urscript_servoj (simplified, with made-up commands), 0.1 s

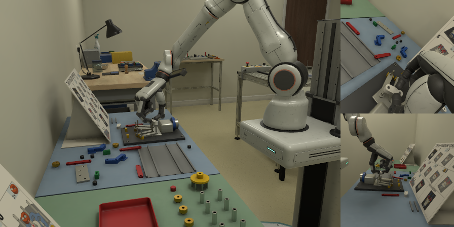R joints 50 24 111 39 55 -117, 492 -299 881, -3 11 -99, 96 27 0, 1, tips 25 50 154, 26 81 156, 9 64 89, -14 61 79, -31 60 72. Torso joints 505. Base. Camera 765 870 1264, -28 -92 -28, -96 29 -2
servoj([0.8784, 0.4167, 1.9454, 0.6726, 0.9579, -2.0360])
rq_move(253)
set_thumb([0.025, 0.050, 0.154])
set_index([0.026, 0.081, 0.156])
set_middle([0.009, 0.064, 0.089])
set_ring([-0.014, 0.061, 0.079])
set_little([-0.031, 0.060, 0.072])
set_torso([0.505])
set_base([0.000, 0.000, 0.0000])

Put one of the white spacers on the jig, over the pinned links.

servoj([0.8801, 0.4214, 1.9467, 0.6774, 0.9544, -2.0428])
rq_move(255)
set_thumb([0.026, 0.058, 0.151])
set_index([0.028, 0.071, 0.150])
